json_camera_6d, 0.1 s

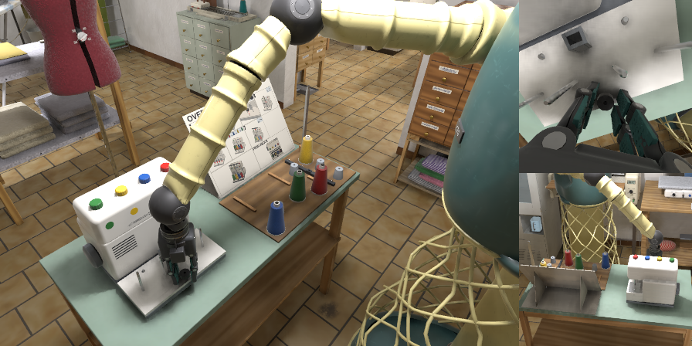R -192 252 891, 1 80 61, 99 -11 13, 33. Camera 794, 0 -79 -61
{"arm": {"position": [-0.192, 0.252, 0.891], "rotation": [-0.172, -0.596, 0.784, 0.985, -0.109, 0.133], "gripper": 0.033}}

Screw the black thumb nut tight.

{"arm": {"position": [-0.192, 0.251, 0.891], "rotation": [-0.600, -0.482, 0.638, 0.800, -0.369, 0.474], "gripper": 0.038}}
